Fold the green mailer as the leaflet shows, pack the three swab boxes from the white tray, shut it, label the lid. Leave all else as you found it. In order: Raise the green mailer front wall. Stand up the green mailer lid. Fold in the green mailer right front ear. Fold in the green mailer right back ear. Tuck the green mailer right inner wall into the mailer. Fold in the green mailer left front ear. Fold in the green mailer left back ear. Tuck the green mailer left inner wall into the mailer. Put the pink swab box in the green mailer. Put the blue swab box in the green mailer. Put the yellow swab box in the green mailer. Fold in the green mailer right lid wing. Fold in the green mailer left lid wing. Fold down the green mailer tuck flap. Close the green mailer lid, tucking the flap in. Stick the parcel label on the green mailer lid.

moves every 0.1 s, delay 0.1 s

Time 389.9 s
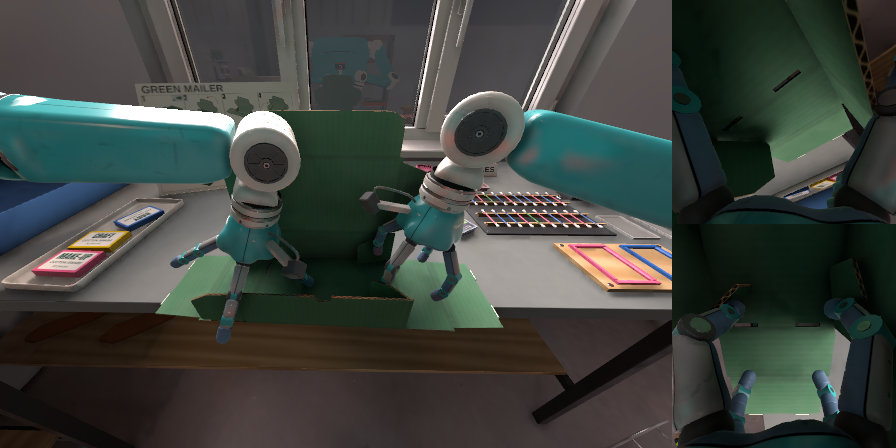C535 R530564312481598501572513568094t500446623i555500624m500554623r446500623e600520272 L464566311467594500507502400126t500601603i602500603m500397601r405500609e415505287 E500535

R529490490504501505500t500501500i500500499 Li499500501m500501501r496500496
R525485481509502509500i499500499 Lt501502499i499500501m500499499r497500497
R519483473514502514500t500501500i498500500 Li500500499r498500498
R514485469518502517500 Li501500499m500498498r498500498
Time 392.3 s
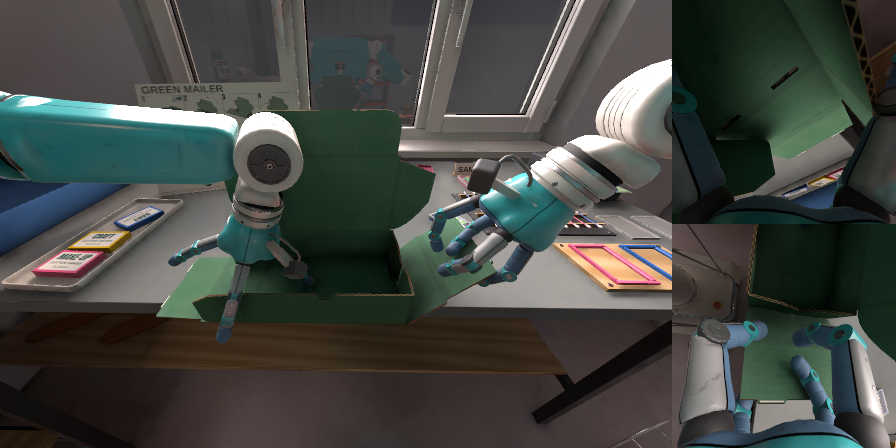C535 R536549305454588512550514586048t500464622i528500621m500526620r462500623e624515257 L464566311465594499508502400126t500600604i604500600m500401605r404500608e415505288 E500535

R462482501494491477500m500523500r484500499 Lt501502498i497500504r497500498
R461487501497494479500m500504500r492500499 Lt501502498i498500503m500499499r497500498
R466491501498497484500t500504500i495500500m500493501r496500500 Lt501501499i498500502r498500498
R496496500499502496500t500512500i489500500m500487501r500500501 L499505498498501503500t501500500i498500503m500501501
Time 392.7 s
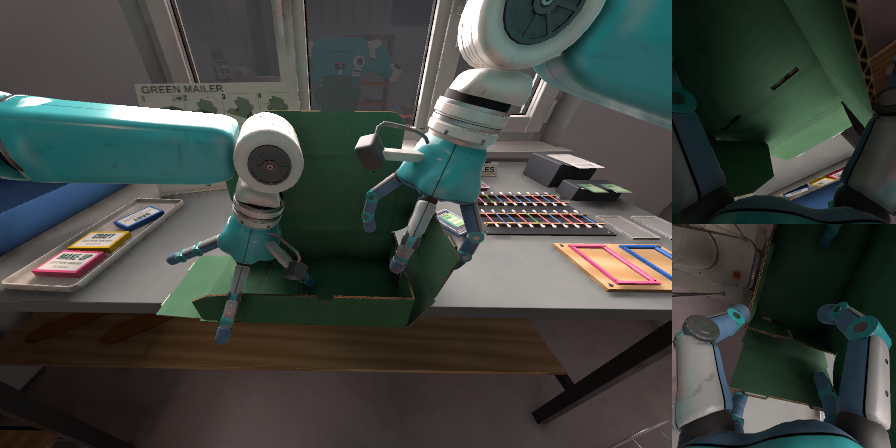C535 R521543305484599501542506591091t500451624i548500623m500555623r441500623e600507282 L464566311465594500507502400126t500603602i604500600m500396601r401500605e415505288 E500535

R527500500499505508500i488500500m500487501r502500501 Lt501498502i493500508m500503504r502500502
R542507500499507514500t500509500i488500500m500488500r502500501e553508468 Lt501498502i492500509r503500503
R542510501499508514500t500508499i489500499m500488499r501500500 Lt501499502i493500508m501503503
R540507502498508511500i494500500m500488500 Lt501500500m501503503
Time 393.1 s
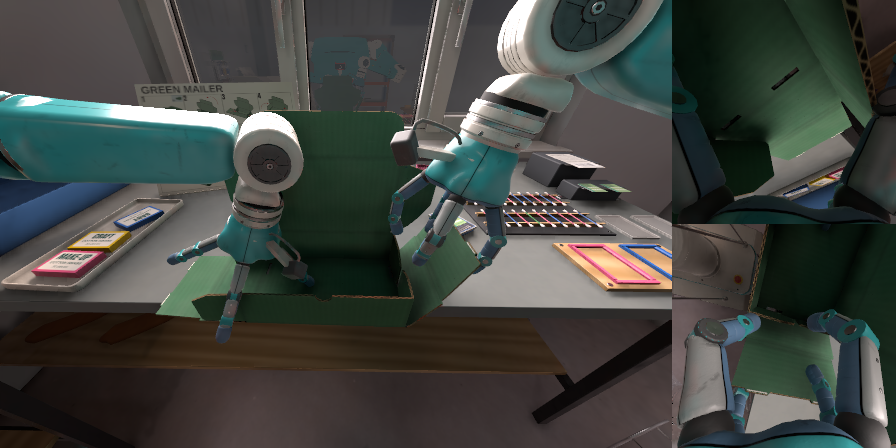C535 R531544306473596501548512587064t500463624i536500624m500541624r441500623e607508278 L464566311465594500507502400126t500601603i604500601m500397602r402500607e415505288 E500535

R541503503497509509500t500506500i496500500m500495500 Lt501500500m501502502
R540499504497510507500i498500500m500495500 Lt501500500i493500508m501501501r501500501
R541497505496510506500t500503499i494500498m500494498r507500500 Lt501499501m501500500
R545500504495511507500t500514495i478500492m500478492r526500499 Lt501499501i492500508m501500500
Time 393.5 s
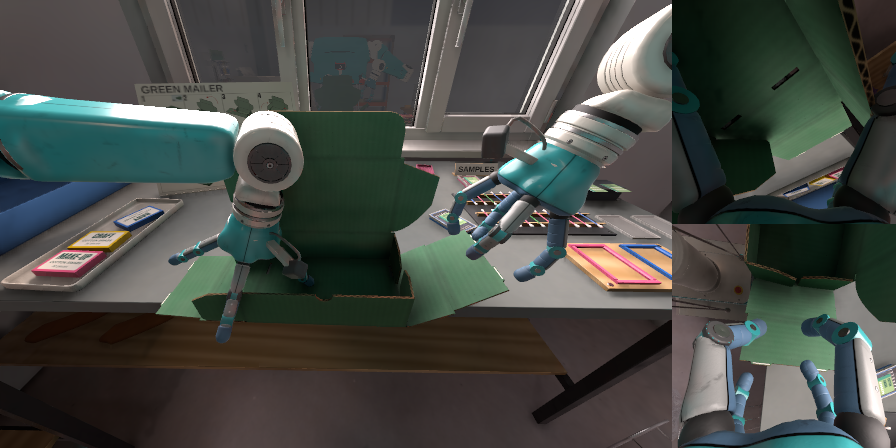C535 R549545307461592502558523578049t500470623i530500623m500533623r441500623e625508263 L464566311465594500507502400126t500602603i603500601m500399603r403500608e415505288 E500535

R545507502496511507500t500501500i500500501m500498500r506500500 Lt501499501m501500500
R532516501497507506500t500497501i505500502r508500500 Lt501499501m501500500
R516523501498504506500r509500500 Lt501499501m501500500
R503528501499502506500r512500500 Lt501500500m501500500
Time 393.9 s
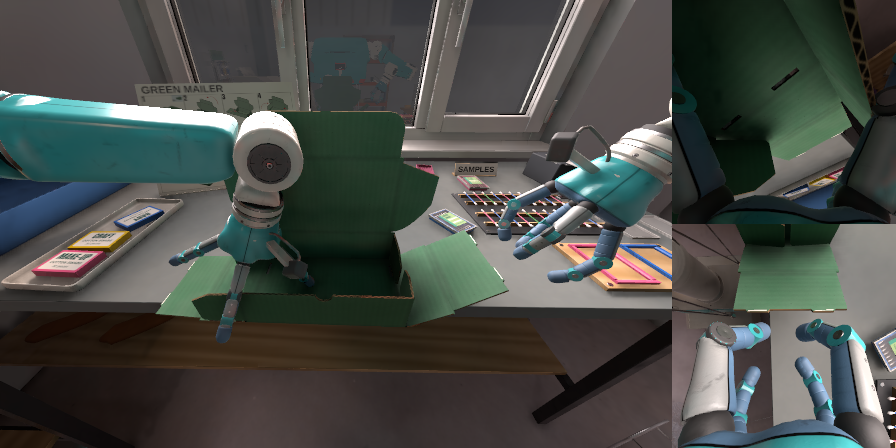C535 R565550308452588502565534568041t500472623i526500623m500527622r454500623e634505250 L464566311465594500507502400126t500601603i603500601m500398602r404500608e415505288 E500535

R497528500500500505500r512500499 Lt501500500m501501501
R497517500t500506499i492500498m500492498 Lt501500500i494500507m501500501r499500499
R499505500t500516494i478500490m500478491r519500493 Lt501500500i496500505r498500498
Rt500500501i501500500m500500501r502500500 Lt501501499i496500504
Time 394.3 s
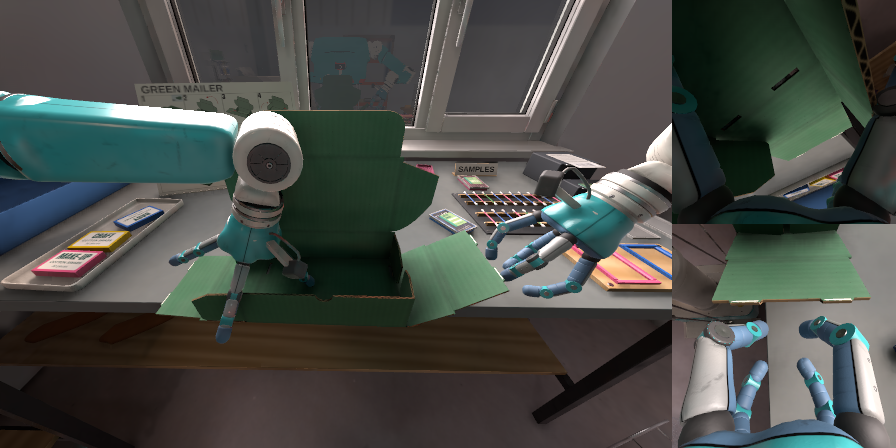C535 R564560308447585502563538568039t500473622i525500622m500526622r467500623e633511247 L464566311465594499507502400126t500602603i603500601m500398602r403500608e415505288 E500535

Rt500494501i508500502m500508502r500500501 Lt501501499i497500503m500498497r497500497
Rt500490503r495500503 Li498500502
Lt501500501i499500501r496500497
R500499500 Lt501499501r497500497
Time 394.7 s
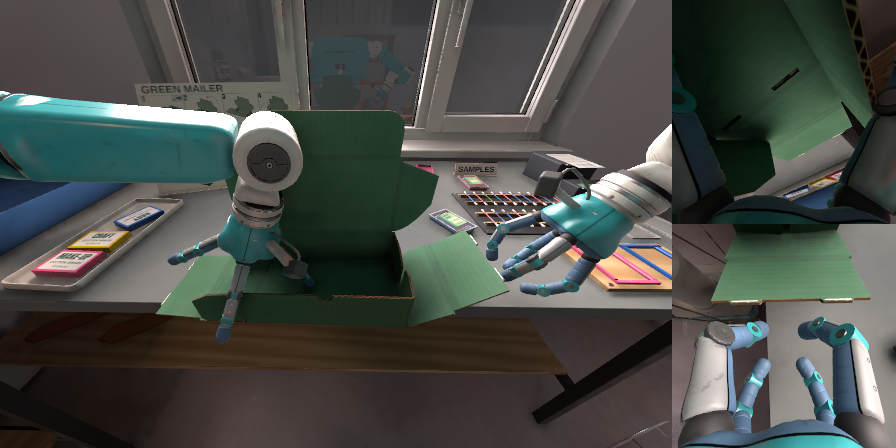C535 R564560308447585502563538568043t500471623i528500623m500528623r470500623e633511247 L464566311465594499507502400126t500603602i603500601m500403607r402500606e415505288 E500535

Lt501499501m500494494
Li500501500
Lr499500499
R499499500
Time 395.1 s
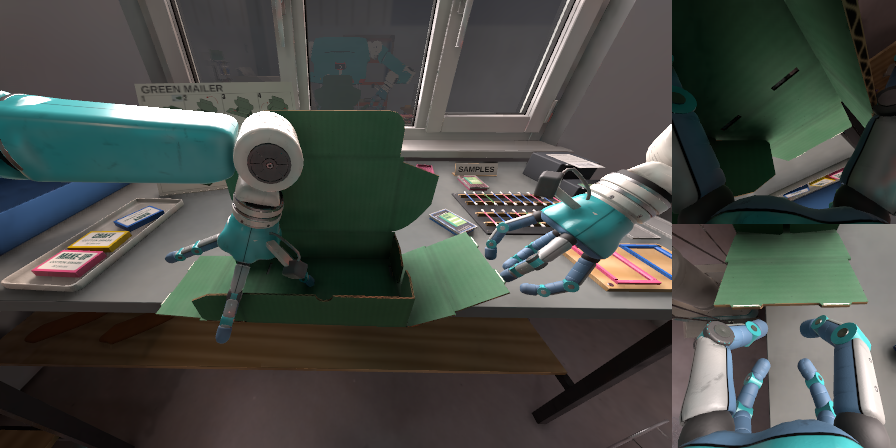C535 R564560308447585502563538568045t500471623i529500623m500530623r470500623e633511247 L464566311465594499507502400126t500602602i604500601m500400605r399500604e415505288 E500535

R490502501 Li500501500
R477506502t500498500i503500500m500502500r498500500 Lt500501500
R472497502500499501500t500496500i505500500m500504500r496500500
R468484499499498503500t500497500i506500501m500502500r498500500 Lm500501501
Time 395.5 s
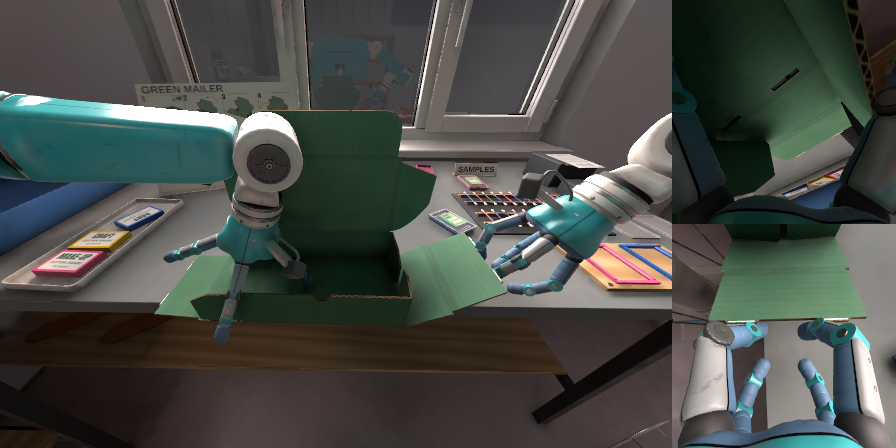C535 R560560310447585503563537568045t500471623i526500621m500530623r470500623e630513249 L463566311464593499507502400126t500602603i604500600m500397602r399500603e415505288 E500535

R465479500499499503500t500492500i513500502m500506500r494500500 Lt500499501i497500503m500504504r503500503
R465476501500500502500t500497500i509500501m500502500r498500500 Lt500498503i496500505m500505506r505500505
R463481501499499502500t500493500i514500501m500507500r493500500 Li496500504
R461488502t500498500i509500500m500503500r497500500
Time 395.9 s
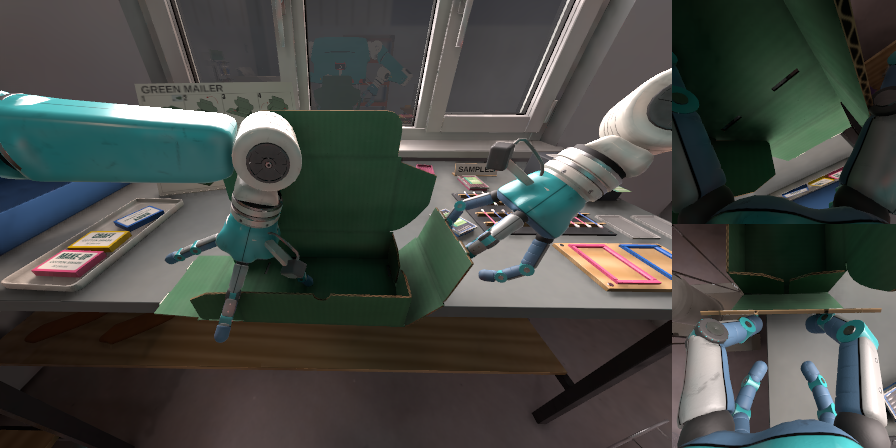C535 R545551309443582502561540568057t500464623i536500623m500535623r465500623e626514255 L464566311465594499507502400126t500601603i603500601m500398603r402500606e415505288 E500535

R463496502500500499500t500494500i512500500m500506500r494500500 Lt500499501
R467502502500500496500
R473508501500500491500i508500500 Lt500499501m500502502
R479515501499500485500m500502500r498500500 Li499500501
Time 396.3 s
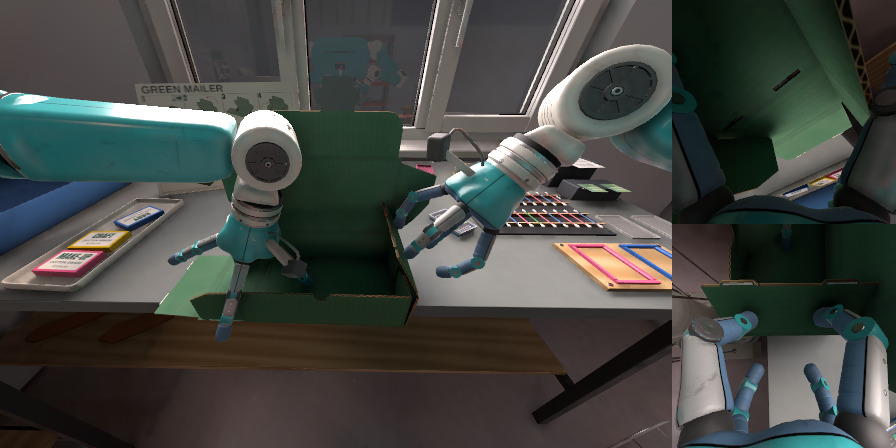C535 R529550310446584502562538569068t500459623i545500623m500540623r460500623e616517264 L464566311465594500507502400126t500601604i602500603m500400604r403500608e415505288 E500535

R485518500499500478500i503500500 Lt500500501i501500500m499500500r499500499
R491518500499500473500i501500500 Lt500501500i501500499m500499499r498500498
R496513501499500479500i498500500 Lt500501499m500499499r497500497
Ri494500500 Lm500501501r498500498
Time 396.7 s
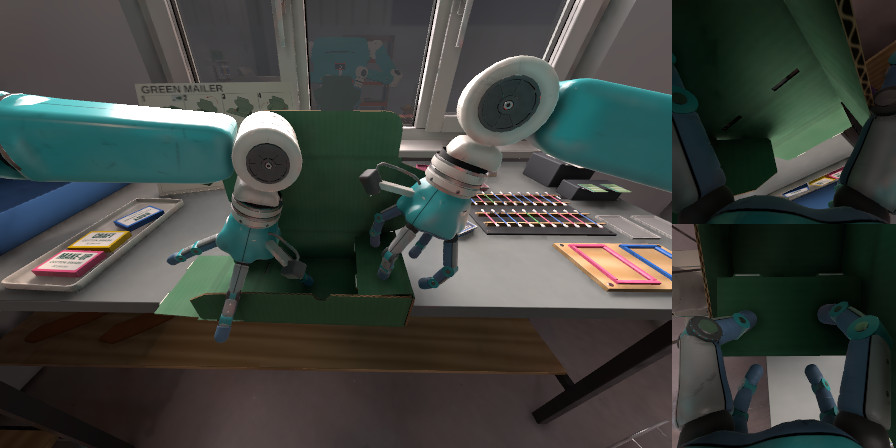C535 R524558310477597501571516569069t500458623i548500623m500541623r459500623e602515276 L464566311465594499507502400126t500601604i604500601m500398603r402500607e415505288 E500535

Ri494500500 Lt500498502i496500505m500505505r502500502
Ri499500500 Lr502500502
Rt500504500i494500500m500494500r506500500 Lt500498502i497500503m500502502r501500501
R501501499500500499500t500510499i486500499m500485498r515500498 Lt500500501i498500502m500499499r499500498
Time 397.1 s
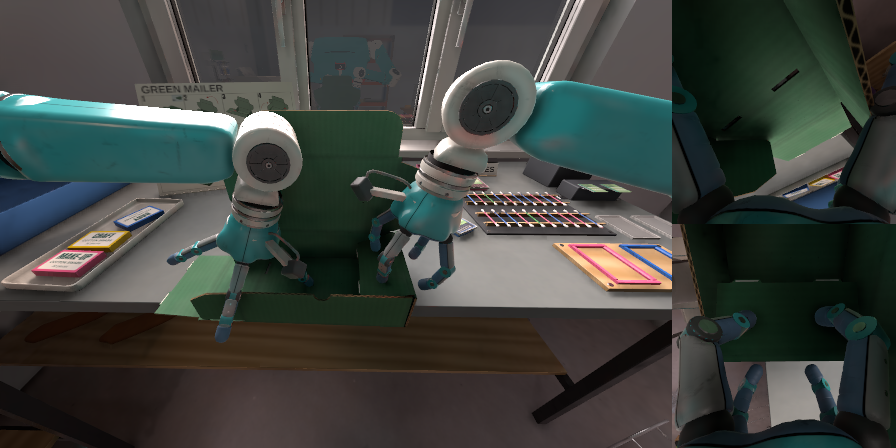C535 R524559310481598501572514568070t500458623i546500623m500541623r459500623e599514278 L464566311465594499507502400126t500601604i603500601m500400604r403500607e415505288 E500535

R500508500499500491500t500521495i470500493m500470491r530500491 Lt500501499i499500501m500498497r497500497
R498516500499500483500t500533487i455500480m500458478r542500478 Lm500497497
R499519500499501484500t500532485i455500476m500462476r538500476 Li500500499
R499515499499500490500t500518491i471500485m500478487r522500487 Lr499500499
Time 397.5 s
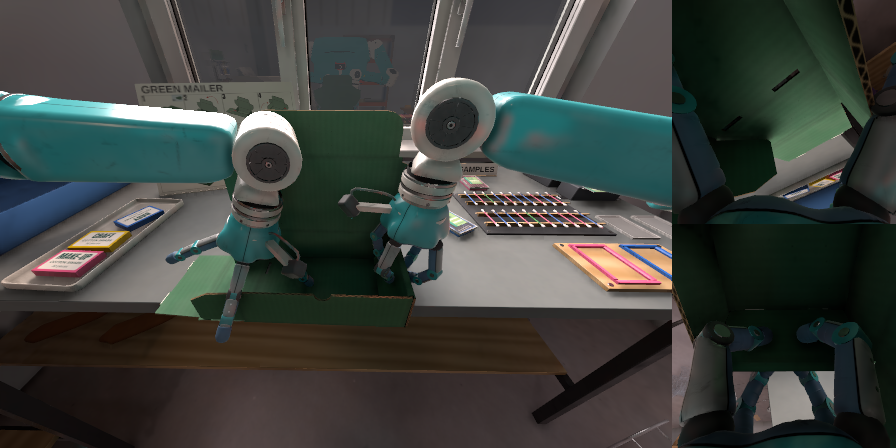C535 R524563310496600500573503568024t500479618i524500618m500516616r484500616e594514281 L464566311465594499507502400126t500602603i603500602m500399604r400500605e415505288 E500535

R501516499499500497500t500512495i477500490m500483491r517500491 Li502500498r499500499
R504516499499500501500t500509498i482500494m500487495r513500495 Li503500496m500500501
R506517499499501503500t500506499i486500496m500491497r510500497 Lt500500499
R507517499499501503500t500508498i484500495m500489496r511500496 Lt500499501i500500499m500501502r501500501
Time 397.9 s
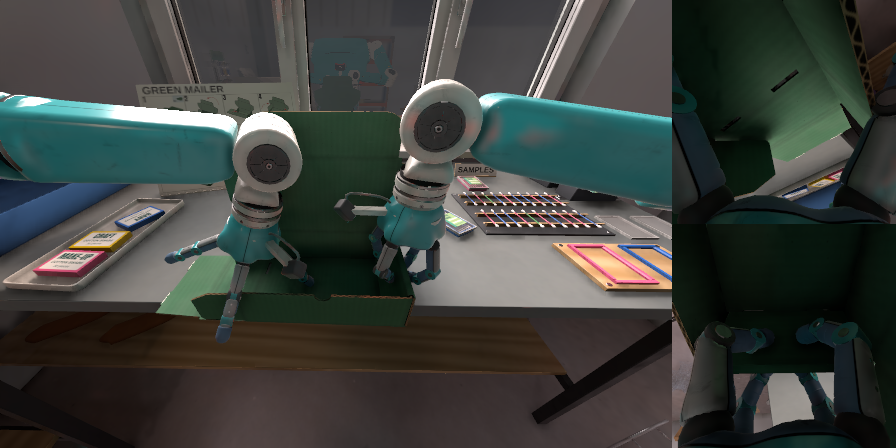C535 R524563311497600501573501568023t500479618i524500619m500516616r484500617e592513282 L464566311465594499507502400126t500602602i604500600m500398603r399500603e415505288 E500535

R507516499498500501500t500517491i472500485m500478486r523500486 Lt500498502i498500502m500499499
Rt500519490i470500483m500475483r525500483 Lt500501500m500499499
Rr525500482 Li499500501
Ri470500482 Li499500502m500503503
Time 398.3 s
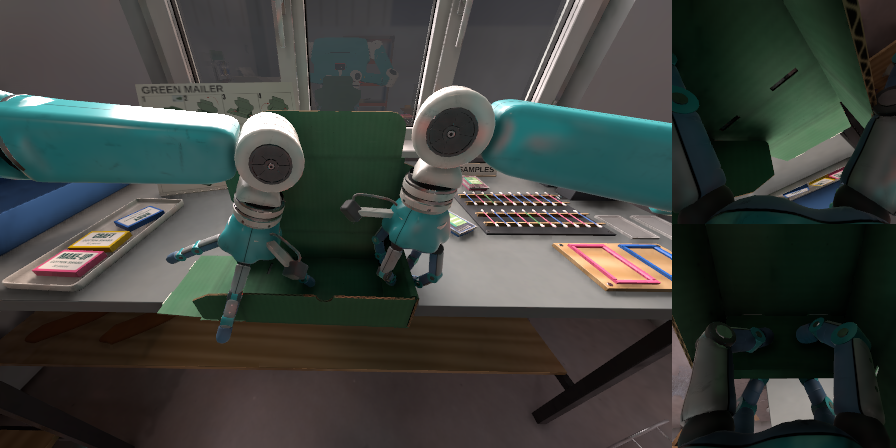C535 R525564310494600501573504569024t500478619i524500619m500516618r484500618e595514280 L464566311465594499507502400126t500601603i604500600m500396601r400500605e416505288 E500535

Lt500499502i497500504m500505506r502500502
Lt500497503i495500506m500507507r503500504
Lm500505506
hold
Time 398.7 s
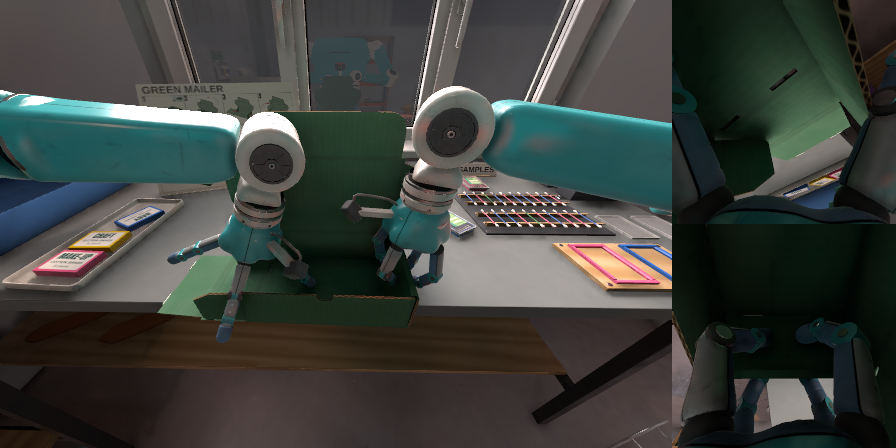C535 R525564310494600501573504569024t500479618i524500619m500516618r484500618e595514280 L465566311464593499507502400126t500601604i604500600m500399604r401500606e416505288 E500535

R503509500 Li494500506m500501501
R503508500
R503506500
hold
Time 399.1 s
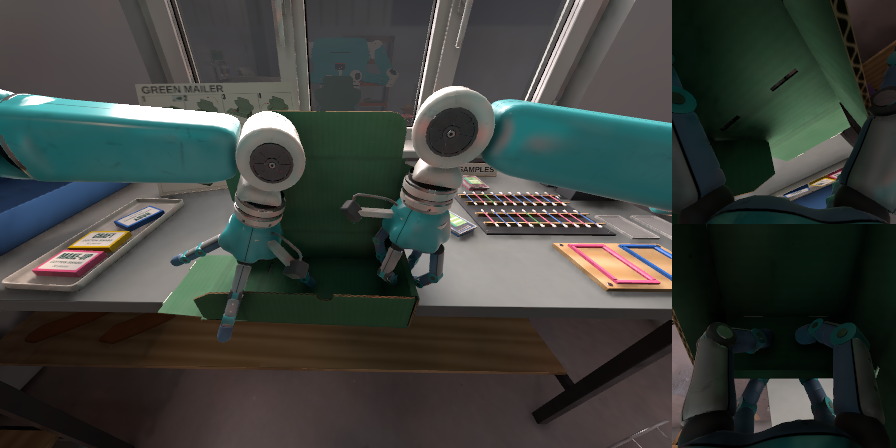C535 R525564310494600500573504569023t500479618i523500619m500516618r484500618e595514280 L465566311465594499507501400126t500600605i603500602m500400604r404500609e416505288 E500535

R503505500
hold
Lt500501500
Lt500501499i497500503m500499499r498500498
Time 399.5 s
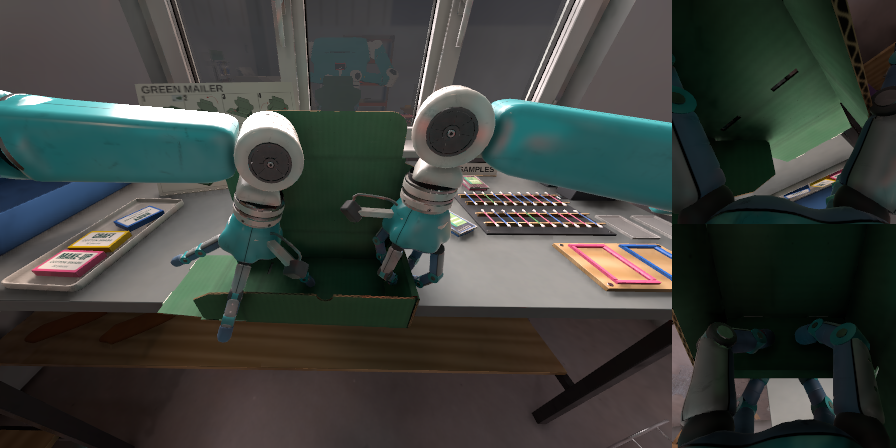C535 R525564310494600500573504569023t500480618i523500619m500516618r484500618e595514280 L465566311466594499507502400126t500599605i603500602m500400604r404500609e416505288 E500535

Lt500502498i498500502m500498498r496500496
R503503500 Li499500501m500498497
R503500500 Li499500501r495500496
R503498500 Li498500502m500499499r497500497
R502497500 Li499500501m500495495r497500497
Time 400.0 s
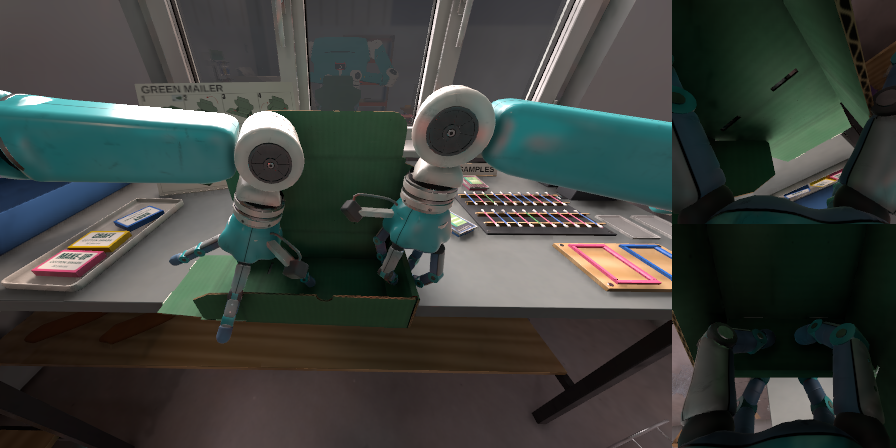C535 R526564310495600500573504568021t500480618i522500619m500515618r485500617e595514280 L465566311465594499507502400126t500602603i603500601m500402606r402500607e416505288 E500535

R501496500t500515491i475500484r521500484
Rt500519489i472500482m500475481r525500481
Rr525500482 Lm500501501
Rt500518490i473500482m500475482 Lt500498502i498500503m500504504r502500502
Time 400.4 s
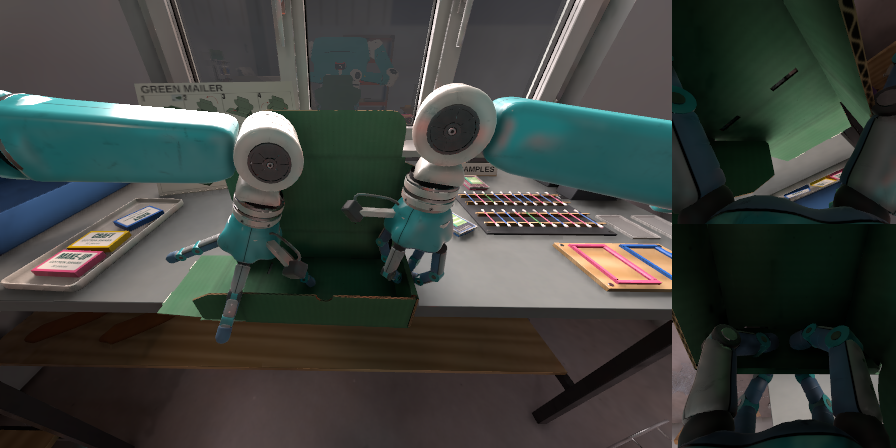C535 R526563310496600500573503568012t500485617i516500617m500511616r489500616e595514280 L465566311465594499506502400126t500602603i604500601m500397601r399500604e415505288 E500535

Rt500513493i479500488m500481487r519500488 Lm500504504r503500503
Rr519500487 Lm500501501r502500502
Rt500516490i476500483m500478482r522500483 Lm500497497r500500499
R499497500t500519488i472500480m500475479r525500479 Lt501500500m500496496r499500498
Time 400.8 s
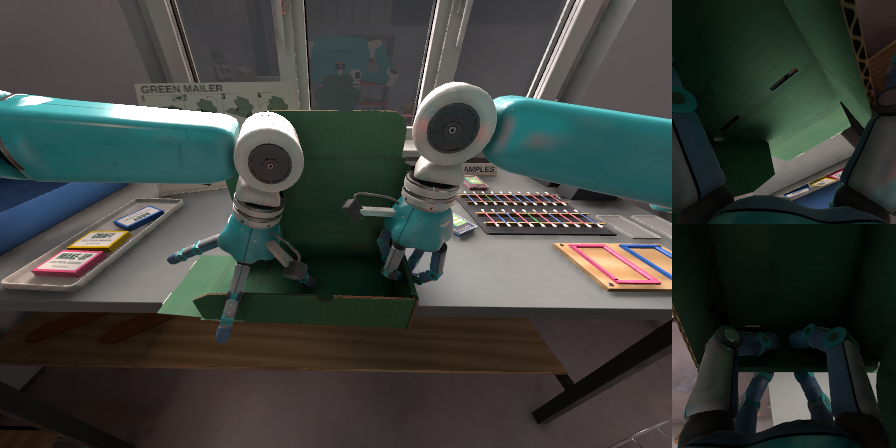C535 R526563310496600500573503568012t500485618i516500619m500510618r490500618e595514280 L464566311465594499506502400126t500601604i604500600m500401605r401500606e415505288 E500535

Rt500520487i472500479m500474478r526500478 Li498500503r498500498
Lt500501499i498500502
Rt500519487 Lr496500496
Li500500501m500501501r498500498
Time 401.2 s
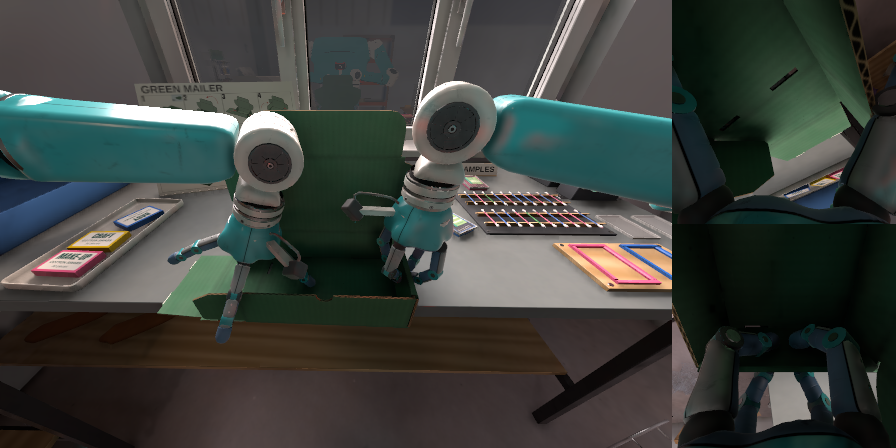C535 R526563310496600500573503568011t500485619i516500619m500510618r490500618e594514280 L464566311465594499506502400126t500602603i604500600m500396601r401500605e415505288 E500535

Rt500515491i476500484m500479484r521500484 Li501500499
Rt500503499i491500496m500495497r505500497
Rt500490503i508500503m500514504r486500504 Lm500499499
Rt500486504i513500504m500519505r481500505 Lm500498498
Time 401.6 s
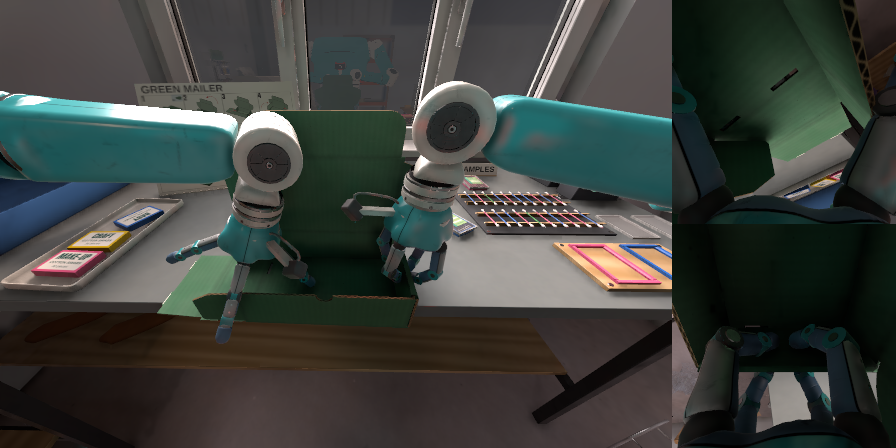C535 R526563310496600500573503568012t500485619i516500619m500510618r490500618e594514280 L464566311465594499507502400126t500602602i604500600m500398603r399500604e415505288 E500535

Rt500485504i515500504m500521505r479500505
Rt500493502i510500503m500512503r488500503
Ri503500501m500504501r496500501 Lm500501501
Rt500499500i502500500m500502500r498500500 Li499500501
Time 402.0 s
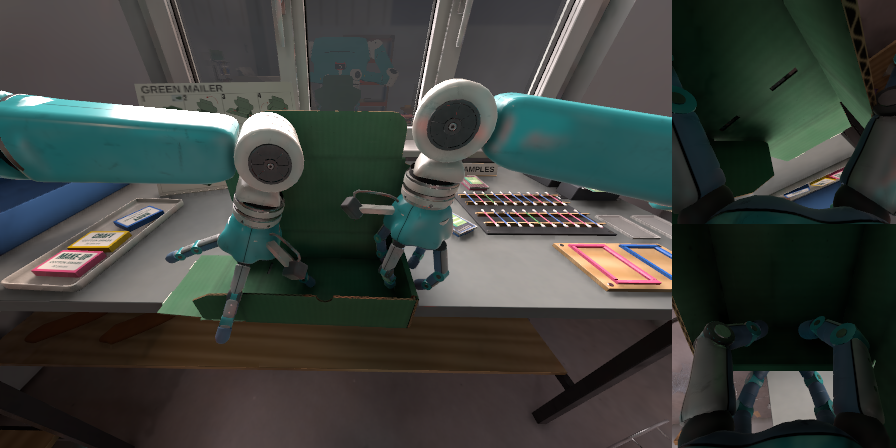C535 R526563310495600500573504568045t500470623i529500623m500529623r471500623e595514280 L464566311465594499506502400126t500602602i604500600m500396601r399500604e415505288 E500535

R501489500t500490500i510500500m500510500r490500500
R501473500t500488500i512500500m500512500r488500500e503488507 Lm500499498
R506467497500500499500e506484508 Lm500498498
R513472494500500496500e510483506 Li499500501
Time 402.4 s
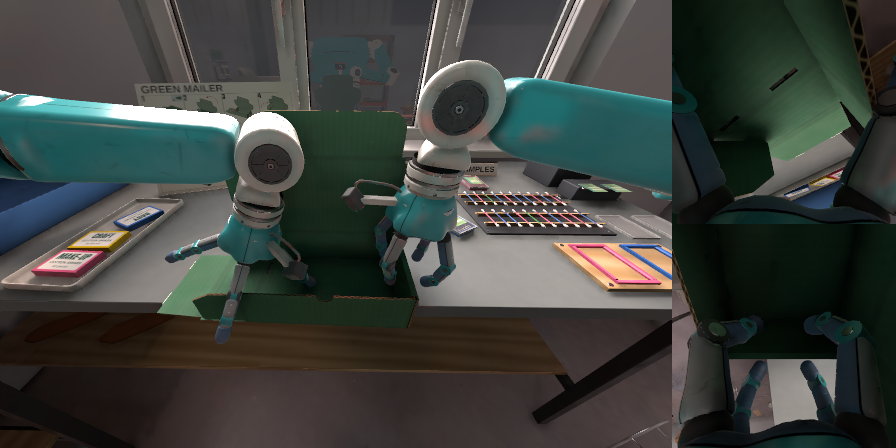C535 R526557310495600500573504568060t500463623i536500623m500536623r464500623e595511282 L464566311465593499506502400126t500602602i605500599m500399604r399500604e416505288 E500535

R515486494500500496500e513483505
R514500496e513489501
R509509498499501499500 Li498500503m500501501r501500501
R504512499 Lt500499502i496500505m500503504r502500503
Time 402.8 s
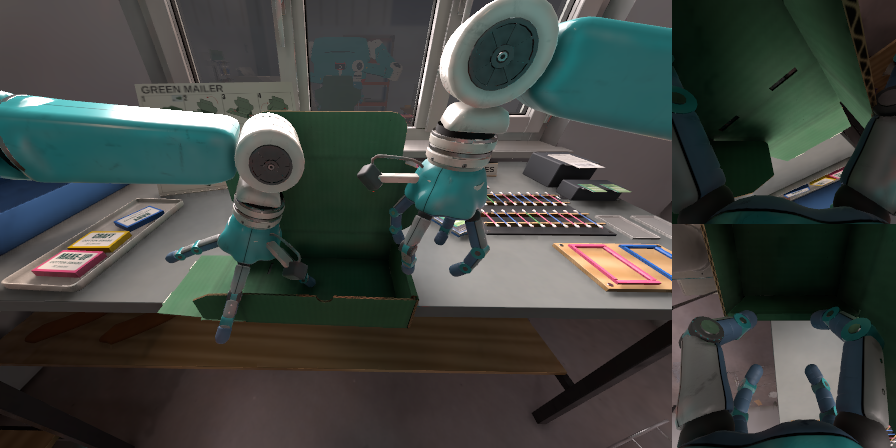C535 R532551308499600500573500568069t500458623i541500623m500541623r458500623e600505284 L464566311465594499506502400126t500602602i605500599m500396601r399500603e416505288 E500535

R500512500
R499512500 Li497500503m500501502r501500501
R501512499 Lt500499501i495500505m500505505r502500502
Ri502500501 Li494500507m500506506r502500502
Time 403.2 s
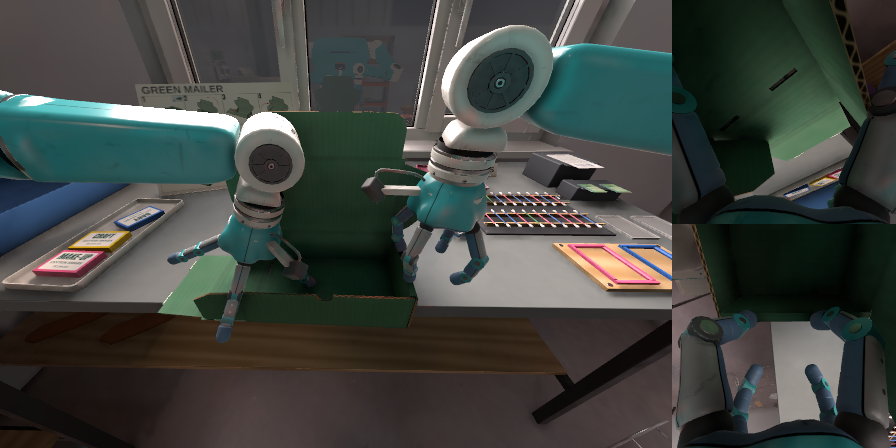C535 R533555308499600500573501568069t500458623i540500622m500542623r458500623e601507283 L464566311465593499507502400126t500601604i604500600m500397602r402500606e416505288 E500535

Lt500498502m500503503
Lm500500501
Rt500500501i503500502
R501501499 Li493500507
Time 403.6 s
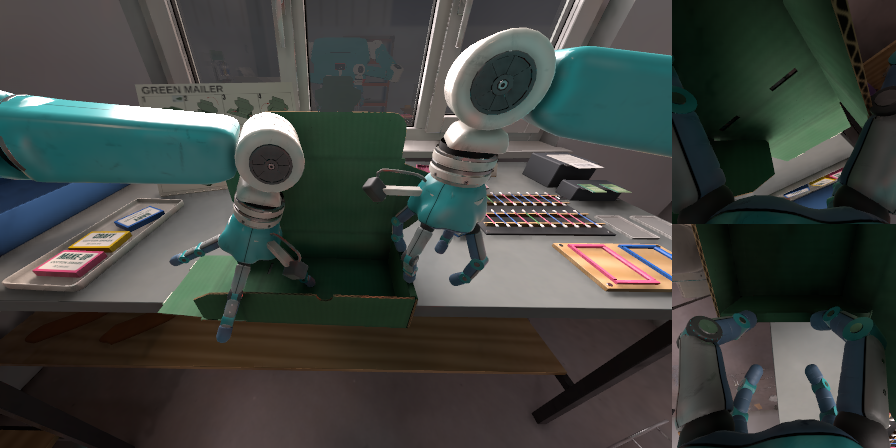C535 R533555308497600500573502568070t500458623i540500622m500542623r458500623e602507282 L464566311465594499507502400126t500600605i604500600m500399604r403500608e416505288 E500535

R501487498 Lm500504504
R489485501500501496500 Lt501500500
R474493505500500494500i499500500 Lt501501499i496500505m500501502r499500499
R476512505500500495500 Li498500503m500499500r498500498
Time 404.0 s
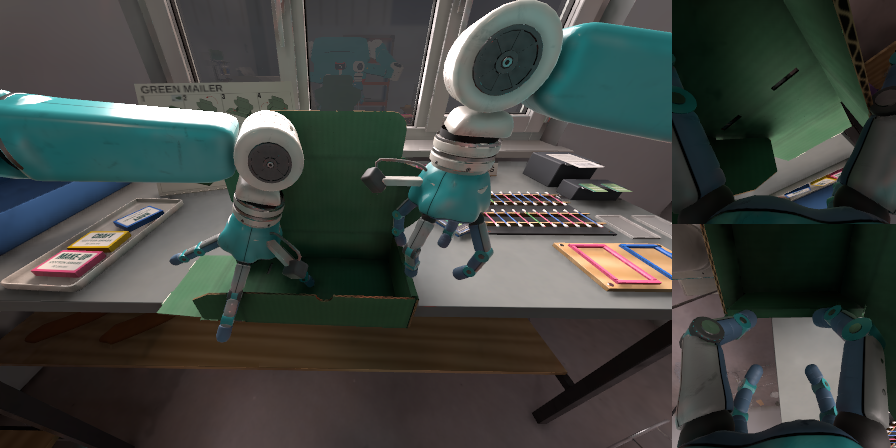C535 R531551308500600500574500567070t500458623i543500624m500542623r458500623e599505284 L465566311465594500506502400126t500600605i602500602m500399604r403500608e415505288 E500535

R488527503500500497500 Lt501502498i498500502m500498498r497500497
R497534500 Li498500503r497500497
R499535499 Lt501500501i495500506m500503503r499500499
R500529500 Lt501497503i493500508m500505506r502500502
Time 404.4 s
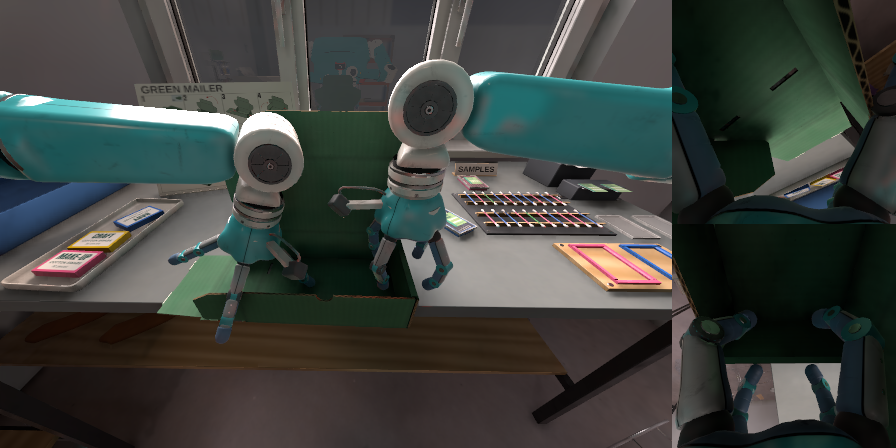C535 R525561309506600499574496568070t500458624i542500624m500542623r458500623e590509285 L464566311465594499506502400126t500602602i604500600m500397601r402500607e415505288 E500535

R500519500e500505496 Lt501497503
R501510500 L497502498499499496500t501498502m500503503
R501504500 L494499498501498487500t501500500
R501503499 L489496498502494483500i499500501
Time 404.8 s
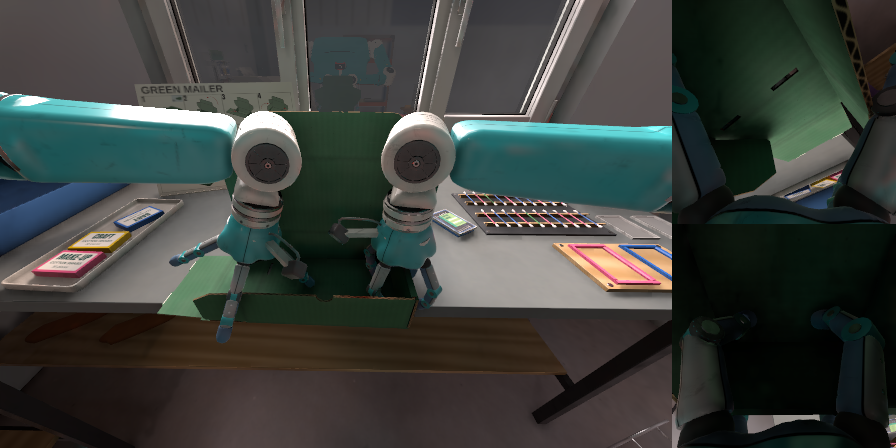C535 R524570309505600500574497568070t500458623i541500623m500542623r458500623e589512283 L464566311469595499507502400126t500600605i601500604m500399604r403500608e413505287 E500535

L487494498502489482500t500503497i504500495m500497496r494500493
L483496496501484482500i505500495m500494494r494500494
L479498493500479483500t500501499i501500499
L479499490499477485500t500489508i491500507m500504503r505500504
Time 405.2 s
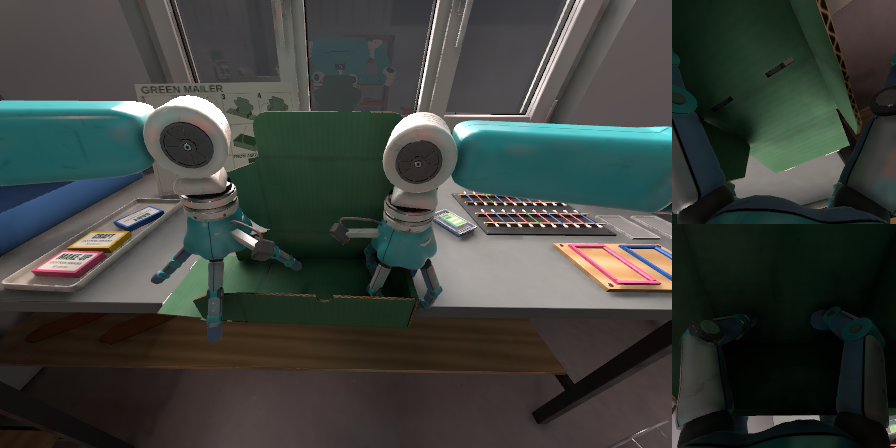C535 R524570309504600500573497568070t500458623i541500623m500542623r458500623e590512283 L459565310495600500523501403126t500602603i600500605m500401606r401500606e396507279 E500535

Rt500500499 L481499487497476487500t500488509i487500510m500509507r510500507e467503471
L486497485497477489500t500489508i488500509m500508506r511500508
Ri501500501 L492494485497479492500t500493505i489500507m500502501r511500507
Ri502500501 L497494488497485496500t500495504i490500506m500498497r511500507
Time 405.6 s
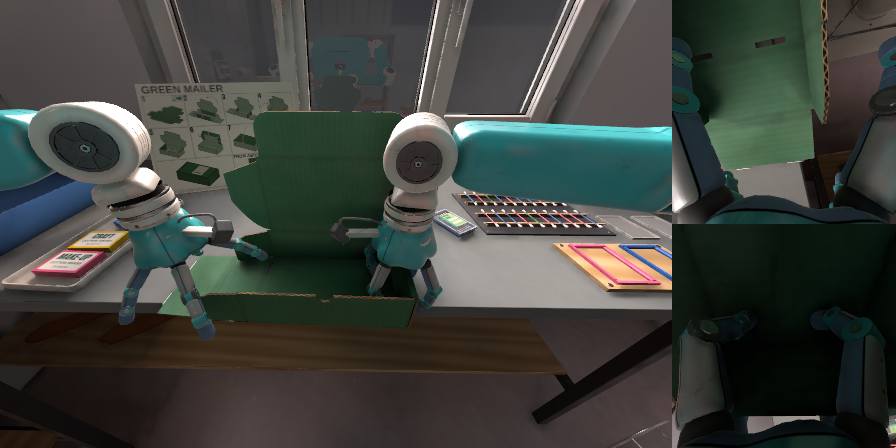C535 R524570309504600500574497568070t500458623i541500623m500542623r458500623e590512283 L452565304516599499555490417126t500591611i590500612m500409613r408500611e382509266 E500535

Rt500500501 L500498492498493498500t500495503i489500507m500497496r511500507
L502501495499498499500t500489508i488500508m500497496r512500508
Ri503500501 L502502497t500488508i489500506m500485486r511500507
Lt500488507i487500503r511500504
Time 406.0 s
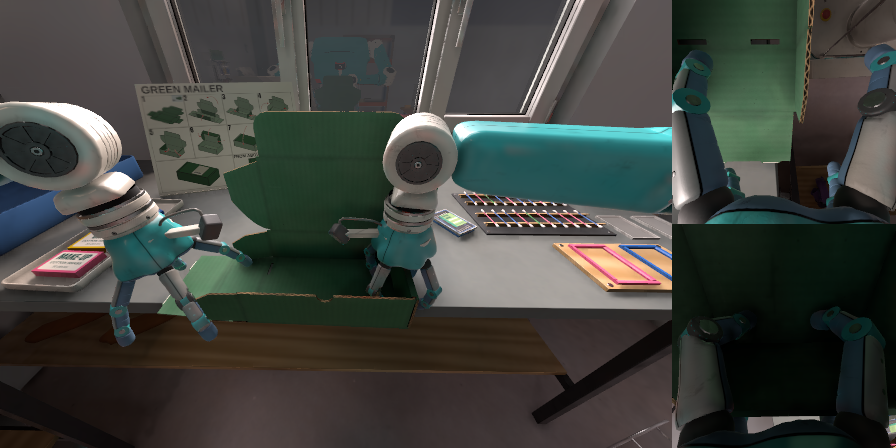C535 R524570309504600500574496568069t500458623i541500623m500542623r458500623e590512283 L451564300521598499566485426126t500584616i579500620m500410614r420500619e379510262 E500535

L501500499t500489503i486500501r513500502
Lt500491502i488500500r511500501
Lt500494500i489500500r512500500
Ri504500501 Lt500498500i489500500r511500500
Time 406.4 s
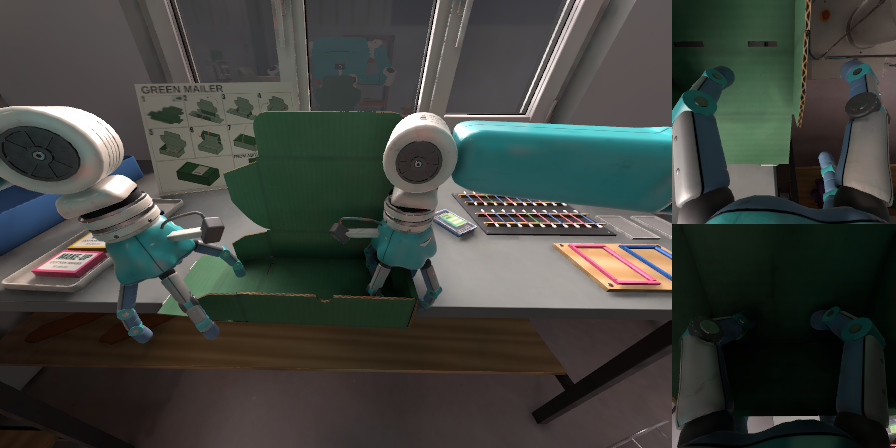C535 R524570309504600500574497568069t500458623i541500623m500542623r458500623e590512283 L452565300521598499566485426126t500569623i562500623m500398602r435500623e379510262 E500535

Li490500500r511500500
Li496500500r509500500
Lt500498500i496500500r504500500
Lt500493500r504500500
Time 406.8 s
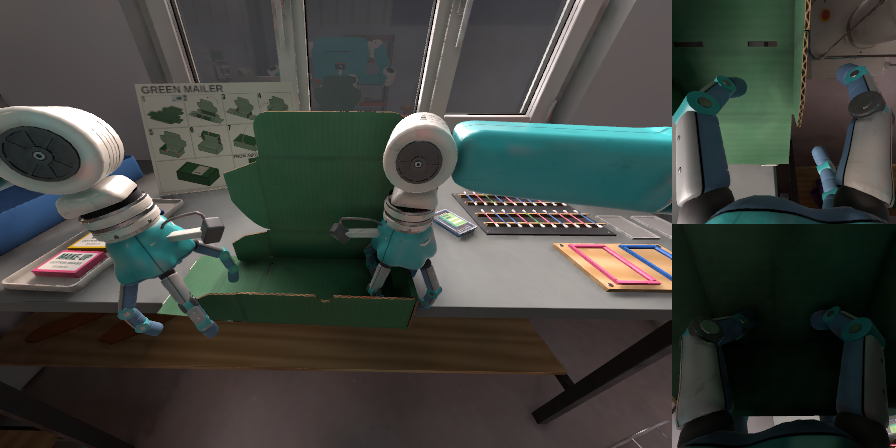C535 R524570309504600500574497568069t500459623i541500623m500542623r458500623e590512283 L452565300521598499566485426126t500567623i552500623m500397602r447500623e379510262 E500535

Lt500491500
Ri505500501 Lt500492500
Rt500499500 Lt500494500
Ri505500502 Lt500495500
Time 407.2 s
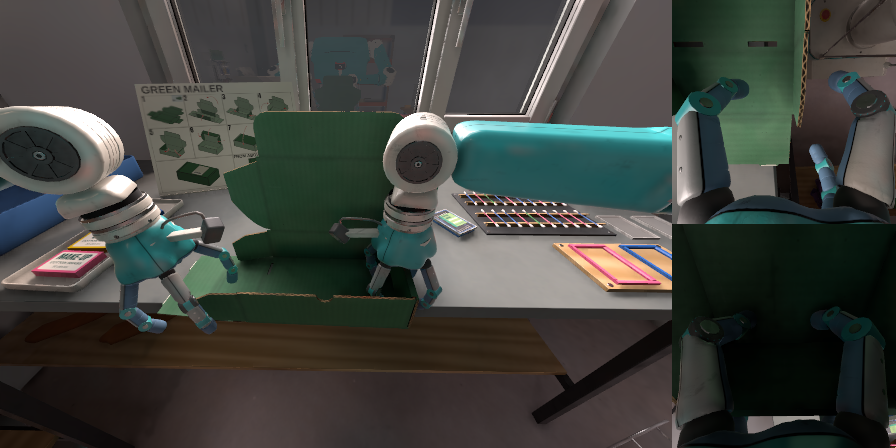C535 R524570309504600500574497568069t500459623i541500623m500542623r458500623e590512283 L452565300521598499566485426126t500558623i550500623m500397602r451500623e379510262 E500535

Lt500496500
Lt500497500
Lt500497500
Ri506500501
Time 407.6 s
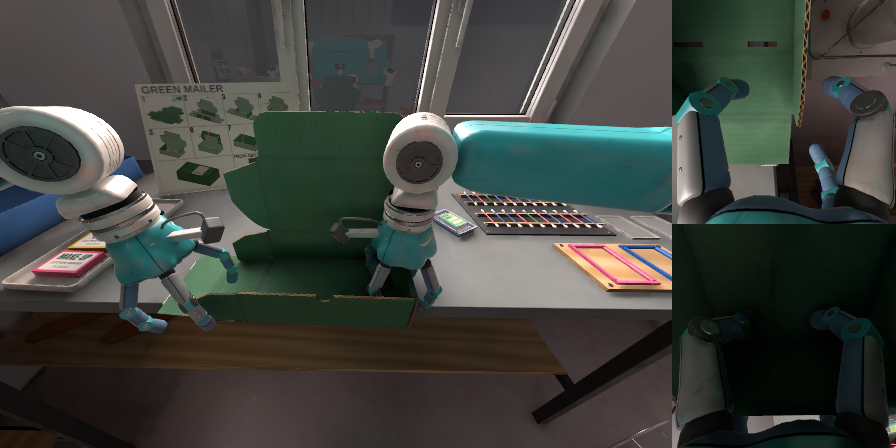C535 R524570309504600500574496568070t500458623i541500623m500542623r458500623e590512283 L452565300521598499566485426126t500553623i550500623m500397601r451500623e379510262 E500535

Rt500501500 Lt500498500
hold
Lt500498500
Lt500504501i494500500m500502503r506500500
Lt500494500i477500496m500513512r523500496
Ri507500501 Lt500502500i501500500m500507507r499500500
Lt500498499i506500500m500512508
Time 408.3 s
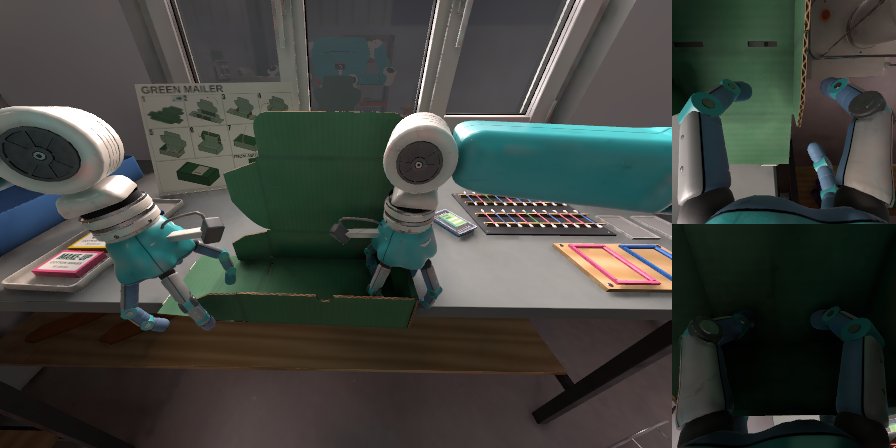C535 R524570309504600501574496568070t500458623i541500623m500542623r458500623e590512283 L452565300521598499566485426126t500551624i543500623m500400605r457500623e379510262 E500535

Lm500509505
Lm500509506
Lt500503500m500510507
Lt500501500m500512508
